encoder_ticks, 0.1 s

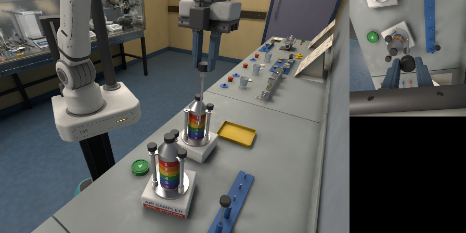R joints -25 21 75 0 84 -88, 557 228 463, -1 0 -100, 92 38 -1, 25. Torso joints 556. Base. Camera 896 -47 613, -72 42 -56, 51 86 0
1769,2282,2906,2051,3009,1046,25,556,0,0,2048

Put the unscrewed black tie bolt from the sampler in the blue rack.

1812,2349,2875,2049,2970,1238,20,556,0,0,2048
